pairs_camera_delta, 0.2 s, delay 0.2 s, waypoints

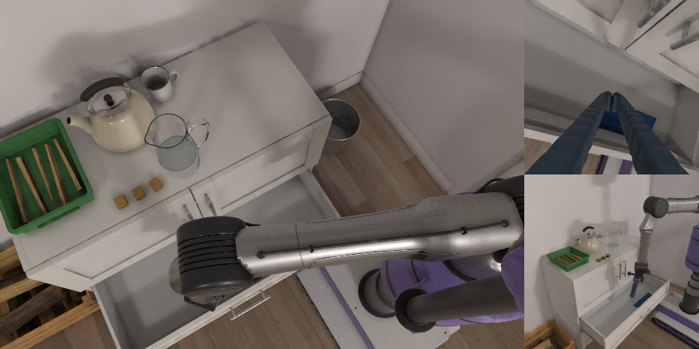R -121 303 1506, 7 -1 100, 68 -73 -5, 0. Camera 2021, 1 -37 -93

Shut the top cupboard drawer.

position x=+13 y=+13 z=-34 rotation rx=+1.6 ry=-2.6 rz=+2.7
